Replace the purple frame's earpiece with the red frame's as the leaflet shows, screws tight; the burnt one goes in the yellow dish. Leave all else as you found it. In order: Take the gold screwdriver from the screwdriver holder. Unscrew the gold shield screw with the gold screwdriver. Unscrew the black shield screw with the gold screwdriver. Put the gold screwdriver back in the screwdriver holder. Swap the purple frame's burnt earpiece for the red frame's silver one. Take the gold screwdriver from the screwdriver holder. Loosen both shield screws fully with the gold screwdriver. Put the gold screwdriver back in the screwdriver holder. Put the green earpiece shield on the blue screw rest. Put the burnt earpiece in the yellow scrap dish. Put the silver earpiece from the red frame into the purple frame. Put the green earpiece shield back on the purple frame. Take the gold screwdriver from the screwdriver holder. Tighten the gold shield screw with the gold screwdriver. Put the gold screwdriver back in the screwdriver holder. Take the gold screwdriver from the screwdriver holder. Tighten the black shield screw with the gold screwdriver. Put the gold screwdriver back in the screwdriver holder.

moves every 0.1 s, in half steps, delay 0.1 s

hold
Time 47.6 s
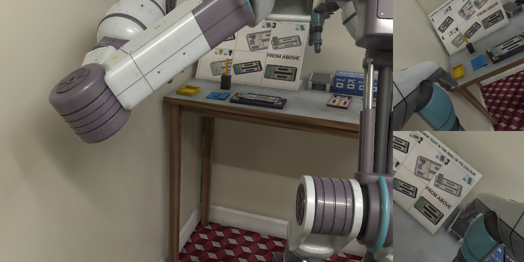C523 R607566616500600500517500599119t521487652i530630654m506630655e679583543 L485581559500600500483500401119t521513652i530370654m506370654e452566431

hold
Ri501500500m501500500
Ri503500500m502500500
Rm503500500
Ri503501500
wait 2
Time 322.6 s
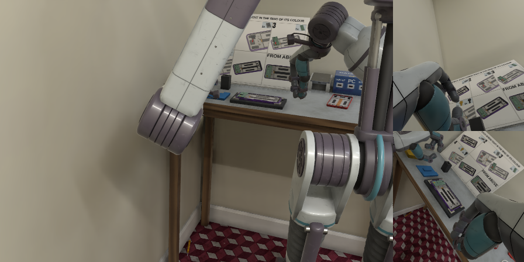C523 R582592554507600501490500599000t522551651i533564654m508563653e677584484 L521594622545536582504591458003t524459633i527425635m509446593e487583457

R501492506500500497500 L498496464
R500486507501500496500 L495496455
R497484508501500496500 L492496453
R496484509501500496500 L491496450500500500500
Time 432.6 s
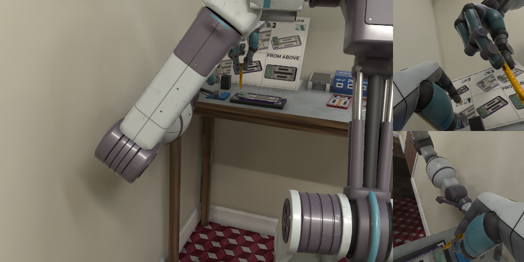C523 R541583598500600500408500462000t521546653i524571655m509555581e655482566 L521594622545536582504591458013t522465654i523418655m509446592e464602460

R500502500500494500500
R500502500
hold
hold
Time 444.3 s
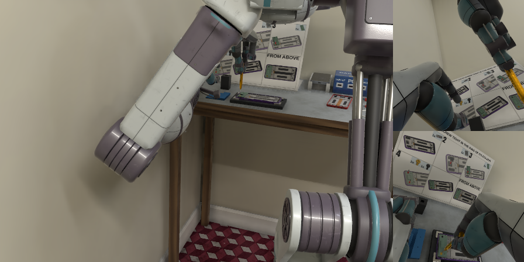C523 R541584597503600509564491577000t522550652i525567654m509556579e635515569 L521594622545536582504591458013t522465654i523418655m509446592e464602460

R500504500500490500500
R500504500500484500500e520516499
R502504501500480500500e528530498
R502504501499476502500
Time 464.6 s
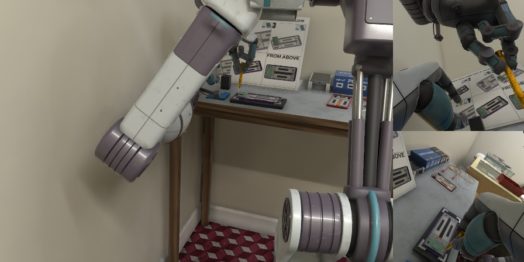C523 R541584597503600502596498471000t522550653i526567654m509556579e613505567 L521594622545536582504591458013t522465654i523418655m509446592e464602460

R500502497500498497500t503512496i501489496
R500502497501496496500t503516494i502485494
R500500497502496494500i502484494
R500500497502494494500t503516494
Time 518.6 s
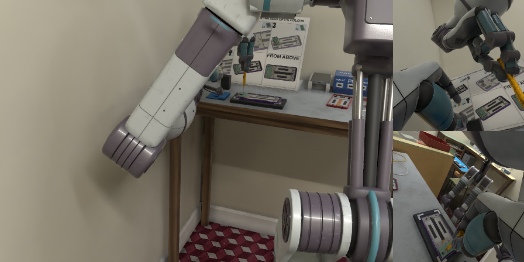C523 R545585608509599495529493405000t522549653i525567654m509556579e609516566 L524594630545536582504591458013t522465654i523418655m509446592e466604468

R500506500500468500500
R498506499500468500500e483478496
R500506497500468500500
R501506498501468498500
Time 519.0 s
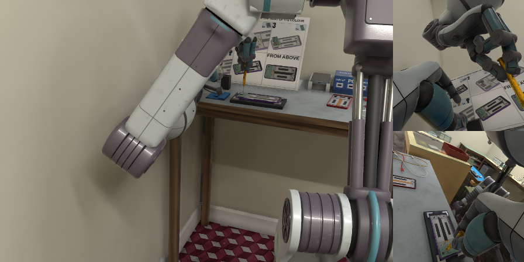C523 R545585608510599498550493414000t522549653i525567654m509556579e606510565 L524594630545536582504591458013t522465654i523418655m509446592e466604468

R501506498501470498500
R500506500500470500500
R500506500500468500500
R501506498500468500500
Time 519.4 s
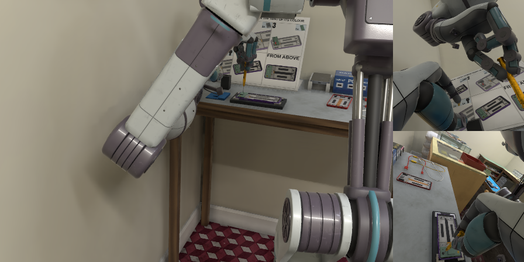C523 R545585608510599500568493427000t522549653i525567654m509556579e605507565 L524594630545536582504591458013t522465654i523418655m509446592e466604468

R501506498500468500500
R500506500500468500500e504496501
R500508500501468498500
R501508498501470498500e510502502
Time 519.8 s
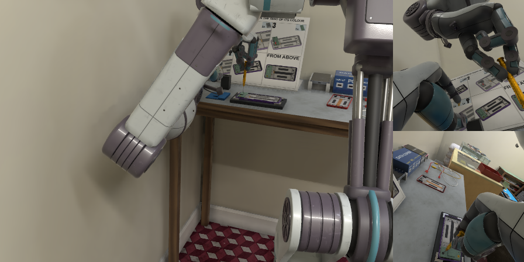C523 R545585608510599503584493445000t522549653i525567654m509556579e606505565 L524594630545536582504591458013t522465654i523418655m509446592e466603468

R501506498500472500500
R503506500500474500500e514506505
R502506501500480500500
R502506501500486500500
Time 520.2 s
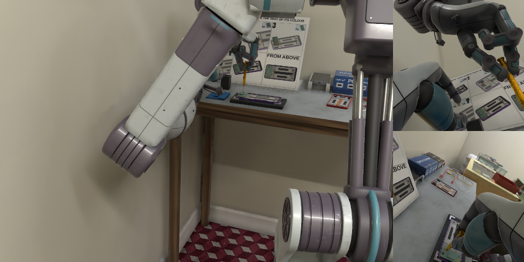C523 R545585608509599505593493463000t522549653i525567654m509556579e608504566 L524594630545536582504591458013t522465654i523418655m509446592e466603468

R502508501500492500500
hold
R500506500
hold
hold
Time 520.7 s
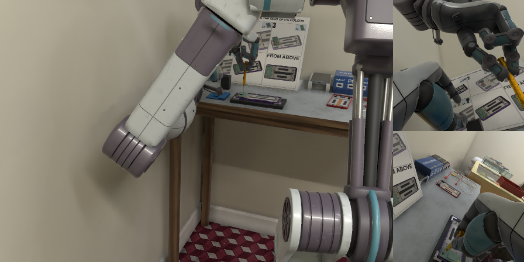C523 R545585608509599506594493467000t522549653i525567654m509556579e609504566 L524594630545536582504591458013t522465654i523418655m509446592e466603468

R500506500498494499500e503510502
R500508500498488499500
R502508501500482500500e512510504
R502506501502478501500e516510501
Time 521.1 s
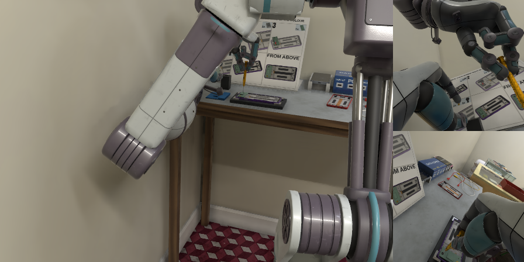C523 R545585608509599506596493473000t522549653i525567654m509556579e610504567 L524594630545536582504591458013t522465654i523418655m509446592e466604468

R501508498500472500500e519510504
R502508501500468500500e521510505
R502506501500468500500e525516506
R500504500500468500500e527514504
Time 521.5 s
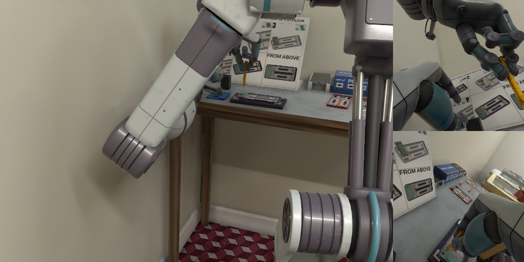C523 R545586608507599507600493494000t522550653i525567654m509556579e614506567 L524594630545536582504591458013t522465654i523418655m509446592e466604468

R503506500500468500500e527516504
R502504501500468500500e529516503
R500504500502468501500e529518503
R500504500500468500500e531520505
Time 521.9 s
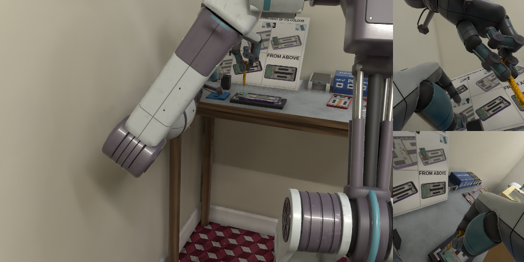C523 R545586608505599509598493517000t522550653i525567654m509556579e619509568 L524594630545536582504591458013t522465654i523418655m509446592e466603468

R502504501500468500500e529518503
R502504501500470500500
R500504500502468501500e530508502
R501504498502468501500e536520501
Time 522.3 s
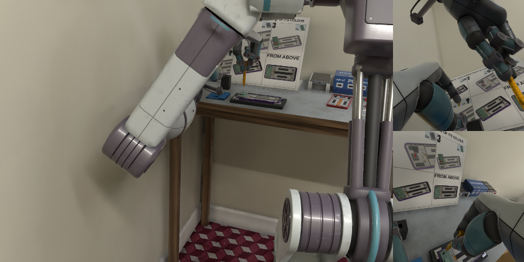C523 R545586608503599510590493542000t522550653i525567654m509556579e627511569 L524594630545536582504591458013t522465654i523418655m509446592e466604468

R503504500500468500500
R502504501500468500500e536512501
R502504501500468500500e539524500
R502504501499468502500
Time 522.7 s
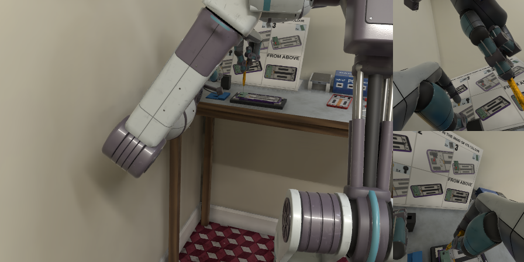C523 R546586608501599510580493560000t522550653i525567654m509556579e633513569 L524594630545536582504591458013t522465654i523418655m509446592e466603468

R502504501500468503500e540510499
R502504501502468501500
R502504501500468500500
R502504501500468500500
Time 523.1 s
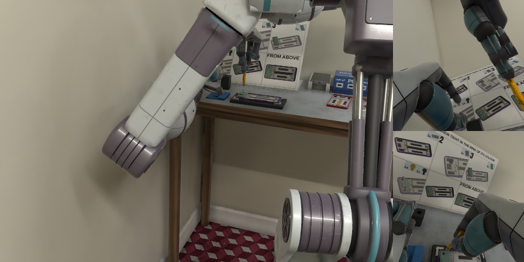C523 R546586608498599510561493579000t522550653i525567654m509556579e642514569 L524594630545536582504591458013t522465654i523418655m509446592e466604468

R502504501499470502500e538494497
R500504500499468502500
R502504501499468502500
R502504501500468503500
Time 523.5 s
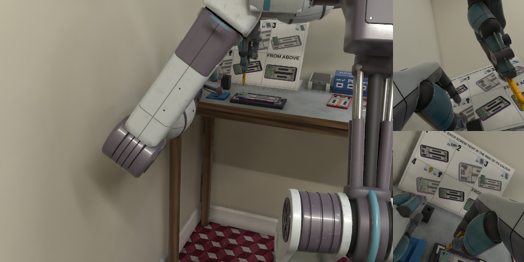C523 R546586608496599510543493590000t522550653i525567654m509556579e648512569 L524594630545536582504591458013t522465654i523418655m509446592e466603468

R504504501500468503500
R502504501500468500500e543510494
R502504501500468500500
R502504501499468502500
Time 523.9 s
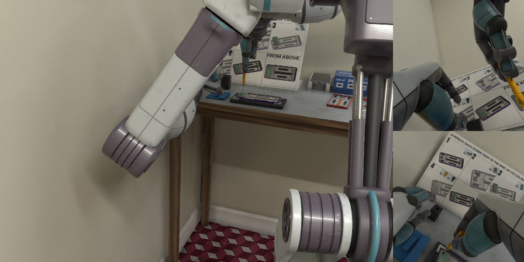C523 R546586608494599509521493597000t522550653i525567654m509556579e656511568 L524594630545536582504591458013t522465654i523418655m509446592e466603468

R502504501499470502500
R502504501499468502500
R502504501499468502500
R502504501499468502500
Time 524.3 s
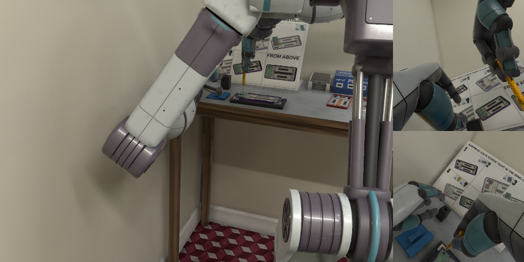C523 R546586608492599507498493600000t522550653i525567654m509556579e663510567 L524594630545536582504591458013t522465654i523418655m509446592e466604468

R500504503499468502500
R500504503499468502500
R502504501500468503500
R502504501500468503500t503517493i502485494
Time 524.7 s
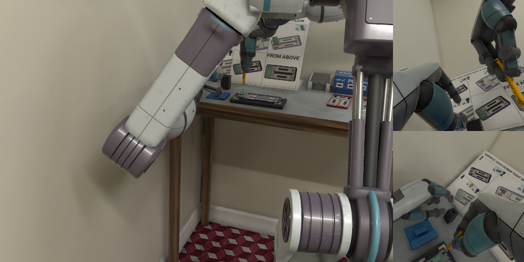C523 R546586609491599505475493596000t522550653i525567654m509556579e670508565 L524594630545536582504591458013t522465654i523418655m509446592e466604468

R502504501500468500500
R500504503500468500500
R500504503499468502500
R503504502499470502500
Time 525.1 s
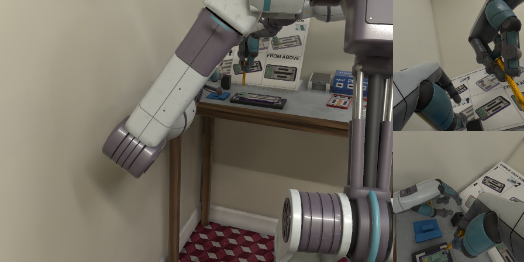C523 R546586609490599503452492588000t522550652i525567654m509556579e675506564 L524594630545536582504591458013t522465654i523418655m509446592e466604468

R502504501499472502500
R499504502499474502500
R499504502497480500500
R500502503498486499500
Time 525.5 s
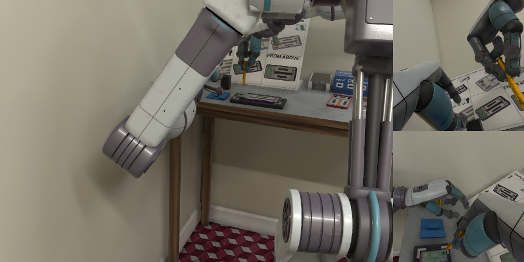C523 R546586609489599501436492576000t522550652i525567654m509556579e677503563 L524594630545536582504591458013t522465654i523418655m509446592e466604468

R500502503500492500500
R500504500
hold
hold
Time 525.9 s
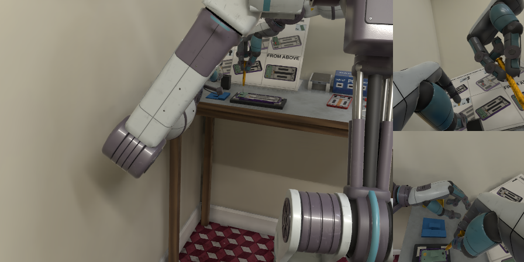C523 R546586609489599500432493573000t522550652i525567654m509556579e677501563 L524594630545536582504591458013t522465654i523418655m509446592e466604468

hold
R500500500
R500498500
R500496500
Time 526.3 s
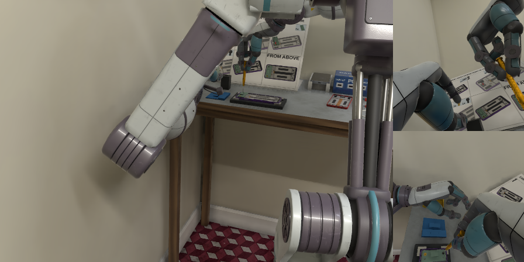C523 R546586609489599500432493573000t522550652i525567654m509556579e678501562 L524594630545536582504591458013t522465654i523418655m509446592e466604468

R500494500
hold
hold
R500498500
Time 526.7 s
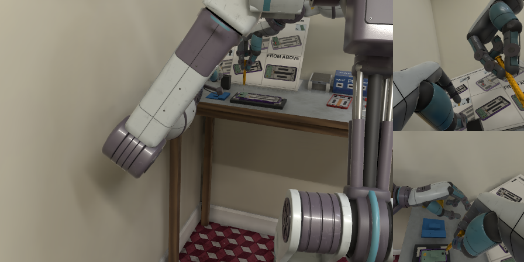C523 R546585609489599500432493573000t522550652i525567654m509556579e678501562 L524594630545536582504591458013t522465654i523418655m509446592e466604468

hold
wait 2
R500498500
R500494500
R498494499500508500500
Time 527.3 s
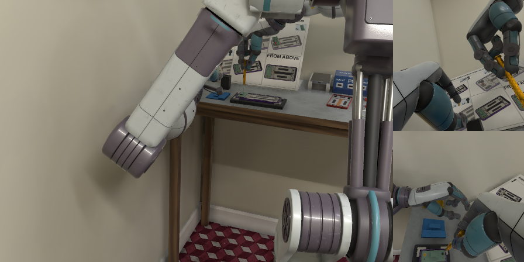C523 R546585609489599500432493573000t522550652i525567654m509556579e678500562 L524594630545536582504591458013t522465654i523418655m509446592e466604468

R498496499500518500500
R500500497500530500500
R500500500500540500500
R498498499500552500500
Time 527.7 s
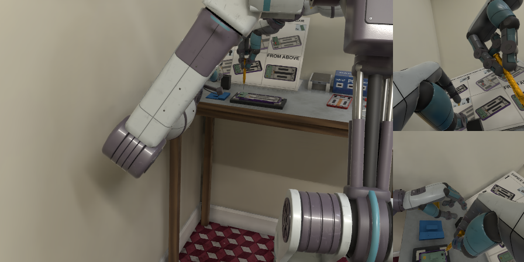C523 R546584609489599501442493581000t522550652i525567654m509556579e677502563 L524594630545536582504591458013t522465654i523418655m509446592e466604468

R497498498501562498500e455514515
R495500497501572498500
R494500498500582497500
R496500499500586497500
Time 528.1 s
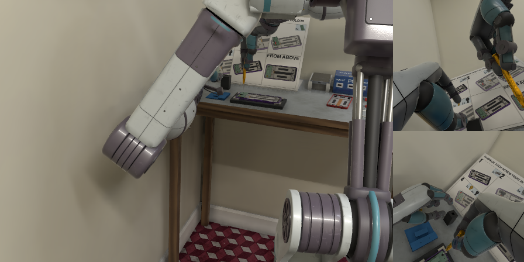C523 R546583609489599505483493598000t522550652i525567654m509556579e669507565 L524594630544536582504591458013t522465654i523418655m509446592e466604468

R497500498501586496500
R498502499501586496500
R498500499501586496500
R497500498501588496500
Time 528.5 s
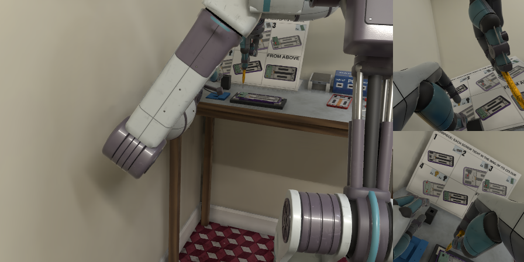C523 R546583609494599509545494589000t522550652i525567654m509556579e650512569 L524594630544536582504591458013t522465654i523418655m509446592e466604468

R497500498499588494500e398526499
R496502499498586496500e398472499
R496500499500586497500e399428498
R497496500501586496500e403424493
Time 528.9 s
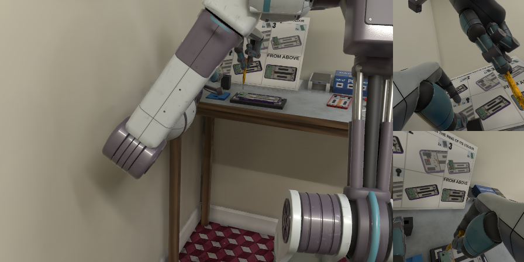C523 R546584609501599510589495545000t522550652i525567654m509556579e630515569 L524594630544536582504591458013t522465654i523418655m509446592e466604468

R497500500498586496500e412448490
R496498502497586498500e424466486
R498496503498586499500e437478485
R500496503500588500500e450490487
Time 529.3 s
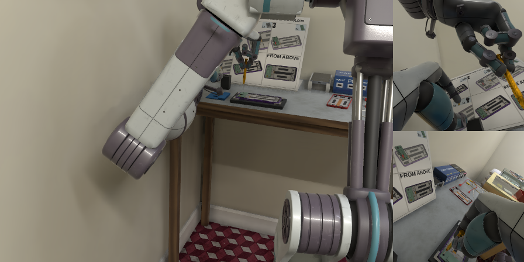C523 R545584608509599507597493475000t522550652i525567654m509556579e609502566 L524594630544536582504591458013t522465654i523418655m509446592e466604468

R500500500497588500500e465506490
R499500502497586500500
R498502503499586502500
R499502504499586502500e525548506
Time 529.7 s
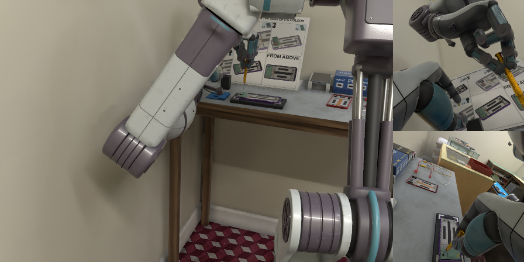C523 R545583608511599501568493427000t522550652i525567654m509556579e605504565 L524594630545536582504591458013t522465654i523418655m509446592e466604468

R502500504499586502500
R503502502499586502500
R503498502499586502500
R502500501498586503500
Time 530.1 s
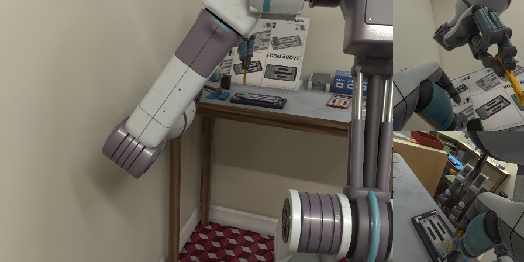C523 R545583609510599495511494401000t522550652i525567654m509556579e613512567 L524594630545536582504591458013t522465654i523418655m509446592e466604468

R503500502498588503500
R503500502499588504500e625534502
R503500502500586503500e633540495
R504500501499586504500
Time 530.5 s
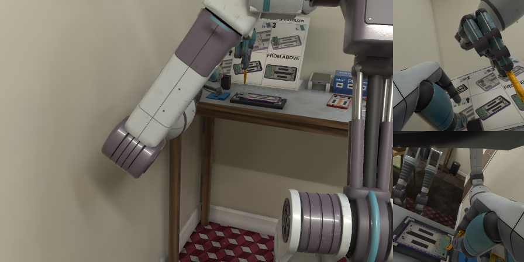C523 R545584609505599490450494414000t522550652i525567654m509556579e634516569 L524594630545536582504591458013t522465654i523418655m509446592e466603468

R504502501499586504500
R503494502501578506500
R503496500501568506500
R501500498499558504500
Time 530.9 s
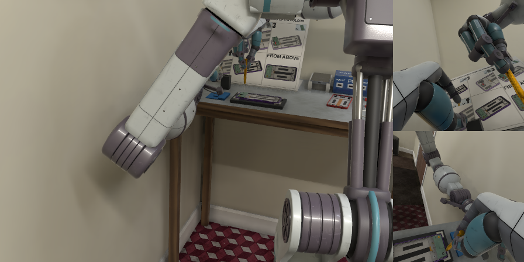C523 R545584609499599489409494458000t522550652i525567654m509556579e659518567 L524594630545536582504591458013t522465654i523418655m509446592e466604468

R500498500500548503500
R500500500500536503500
R501500498502524504500
R501504498
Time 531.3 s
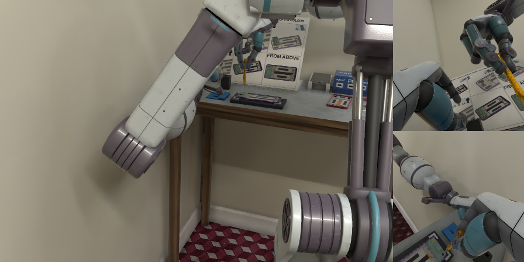C523 R545584609494599490400494493000t522550652i525567654m509556579e670513565 L524594630545536582504591458013t522465654i523418655m509446592e466604468

R500504500502498501500
R498506499500490500500
R499506502500490500500
R500506503500490500500
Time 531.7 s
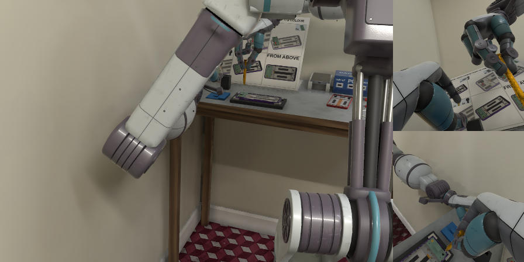C523 R545585609493599491400493493000t522550652i525567654m509556579e671514564 L524594630545536582504591458013t522465654i523418655m509446592e466604468

R500502500500492500500
hold
R500500500
hold
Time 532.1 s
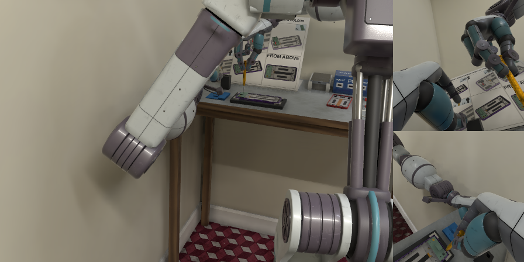C523 R545585609494599491401493489000t522550652i525567654m509556579e670515565 L524594630545536582504591458013t522465654i523418655m509446592e466604468

hold
R499502502500498500500
R497502500500496500500
R497502500500494500500
R500502500500494500500
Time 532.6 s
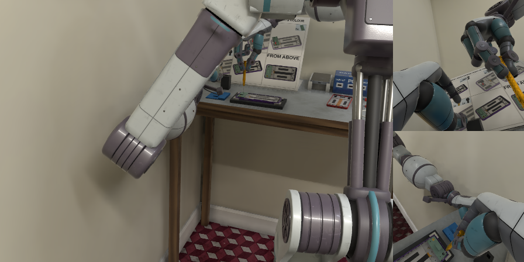C523 R545585609494599491401493487000t522550652i525567654m509556579e669516565 L524594630545536582504591458013t522465654i523418655m509446592e466604468

R500504500500496500500
R500504500500496500500
hold
hold
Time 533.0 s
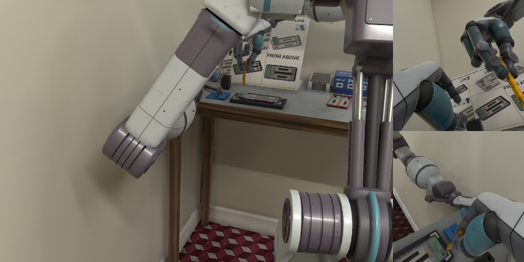C523 R545586609494599490402492484000t522550652i525567654m509556579e668517565 L524594630545536582504591458013t522465654i523418655m509446592e466604468

hold
R502504501500494500500
R502504501500488500500
R499506502500482500500
R500506500500476500500
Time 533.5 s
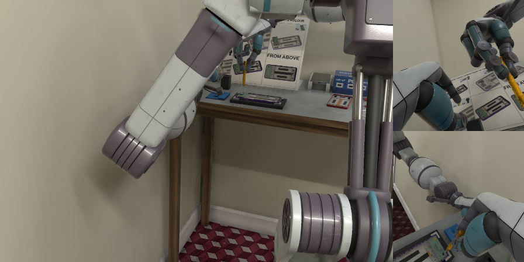C523 R545586609494599490403492478000t522550652i525567654m509556579e666518565 L524594630545536582504591458013t522465654i523418655m509446592e466604468

R500506500500472500500
R500506500500470497500
R500506500500470497500
R500506500500468500500
